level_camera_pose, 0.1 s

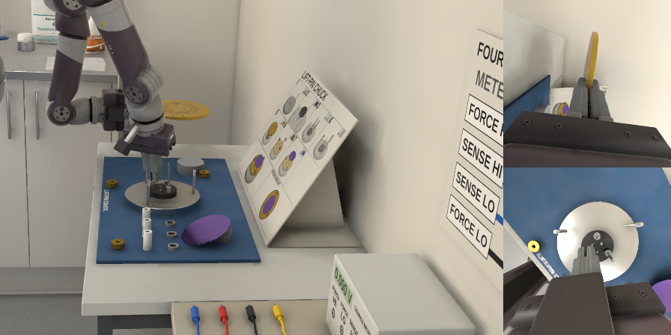R -163 572 1448, 9 94 32, 96 0 -27, 3. L -208 524 1761, 95 1 31, 1 -100 0, 8. Base. Camera 642, 3 35 94, 100 -8 0
R459643612509594532596500473003 L448631690595501531501400500008 B500500500

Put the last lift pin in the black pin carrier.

R459643612509594532596500473016 L448631690595500531500400500000
